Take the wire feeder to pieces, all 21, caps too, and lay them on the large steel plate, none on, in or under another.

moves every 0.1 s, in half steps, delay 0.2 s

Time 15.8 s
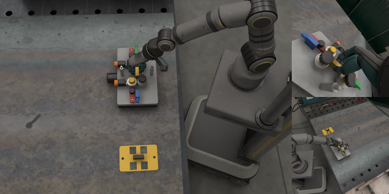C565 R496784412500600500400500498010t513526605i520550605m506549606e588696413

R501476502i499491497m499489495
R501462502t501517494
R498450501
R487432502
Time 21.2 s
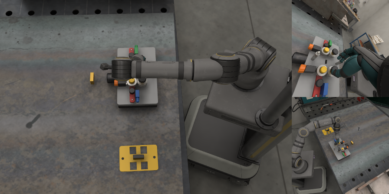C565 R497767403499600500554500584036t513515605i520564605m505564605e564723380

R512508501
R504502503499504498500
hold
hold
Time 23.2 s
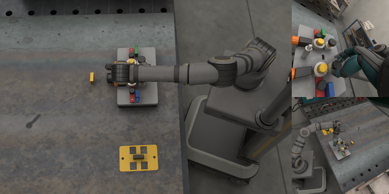C565 R501778402500600500570500571035t513516605i520564605m505563605e563726379

R501498502500474500500t500500499i500495500m500495500
R501500502500456500500m500499500e534482479
R501498502500422500500t500505499i500499500m500498499
R499498503500394500500t500515497i500496499m500495498
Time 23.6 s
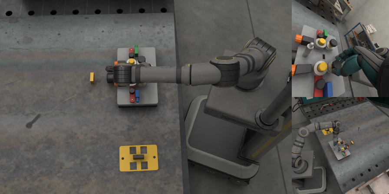C565 R501778402500600500563500578026t513519605i520558605m505558606e565724378

R501498502500376500500t500522494i499492497m500491496
R501498502500370500500t500524493i499490497m500489496
R502498504500370500500
R502498504500370500500
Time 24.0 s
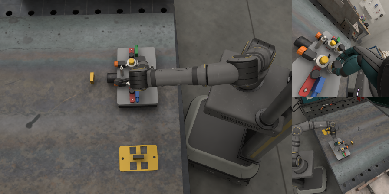C565 R501778402500600500510500599024t514520604i520557605m505557605e578715375

R502498504500370500500
R502500504500372500500
R502500504498384501500
R502500504498400501500
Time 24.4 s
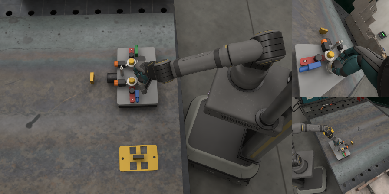C565 R501778402501600500434500575023t514521605i520557605m505557605e592700388

R502500504498412501500
R502500504500422500500
R500500504500430500500
R500500504500436500500
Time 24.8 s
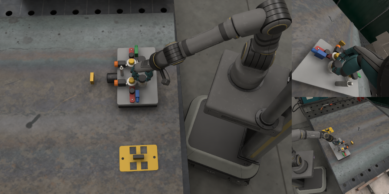C565 R501778402501600500402501518023t514522605i520557605m505558605e596694408

R500500504498436501500
R500500504498424501500
R500500504498410501500
R499498503498396501500
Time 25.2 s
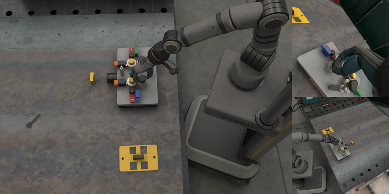C565 R501778402501600501403501475023t514522605i520558605m505558605e595694411

R497498504498384501500t499520493i498489497
R497500504497376499500
R499500503497370499500
R499500503497370499500
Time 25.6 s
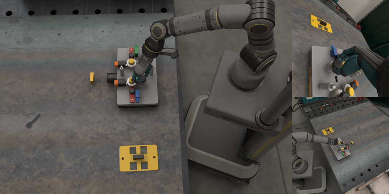C565 R501778402500600502435501424023t514522605i520558605m505558605e585697408

R499500503497370499500
R499500503497370499500e412572498
R498500501499368498500
R498500501499386498500
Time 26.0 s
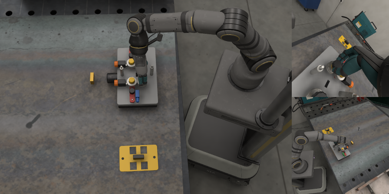C565 R501778402500600501511501401023t514521604i520557605m505558605e567707408

R498500501499428498500
hold
hold
hold
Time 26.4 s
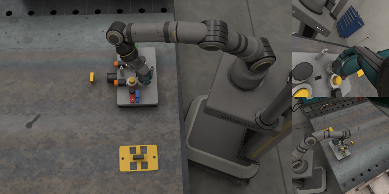C565 R501778402500600500572500431023t514521604i520557605m505558605e556718407

R500500500500504500500t499513497i499494499m500493498
R500498500500510500500t500502500i500499500m500499500
R500498500500528500500t500499500i500501500m500501500
R501500502500550500500t500499500i500502500m500502500
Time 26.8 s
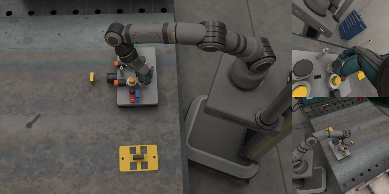C565 R501778402500600500574500433024t514521604i520557605m505558605e556718407

R501500502500582500500t500499500i500502500m500502500
R501498502500608500500t500498500i500503500m500502500e558444501
R501498502498624501500t500495500i500505500m500504500
R501498502498630501500i500504500
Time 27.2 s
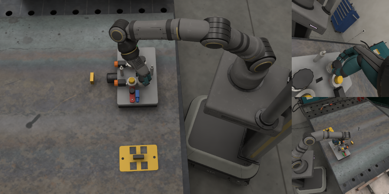C565 R501778402500600501552501415028t513519605i520560605m505560606e559714408

R501498502498630501500i500502500
R502498504500630500500t500499500
R502498504500630500500
R502498504500626500500
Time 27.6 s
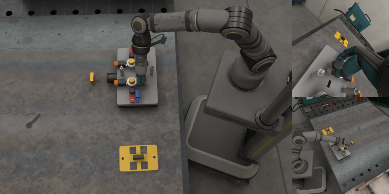C565 R501778402500600500475500403036t513515605i520564605m505564606e574702408

R499498503501608502500
R498498501501586502500
R498498501503570501500
R498498501502564499500
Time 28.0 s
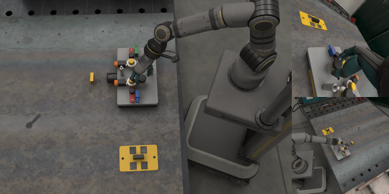C565 R501778402501600500414501450037t513514605i520564605m505564606e591695411

R498498501500564500500
R497498499499566503500
R497498499501566502500e501500475
R496500502501570502500
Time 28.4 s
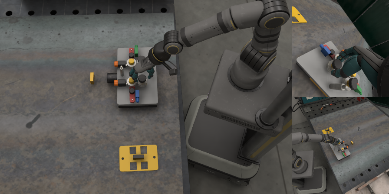C565 R502778402501600500400501490037t513514605i520564605m505564606e596694412

R496498502502588499500
R498498505501612502500
R497498504503626501500
R499498503503632501500
